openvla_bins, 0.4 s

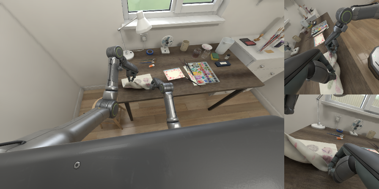R 80 -66 873, -36 39 85, 8 -89 44, 0, tips 18 49 144, 21 62 145, 8 52 80, -11 48 72, -25 48 65. L -87 -115 753, -18 62 77, -93 16 -34, 0, tips 17 -46 150, 20 -62 150, 7 -54 74, -12 -51 66, -26 -50 60. Camera 728, 0 -52 -85

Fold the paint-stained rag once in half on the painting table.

128 125 130 132 128 128 0 127 124 130 127 132 130 128 128 126 128 129 126 127 129 126 128 128 128 128 128 128 0 128 128 128 128 128 128 128 128 128 128 128 128 128 128 128
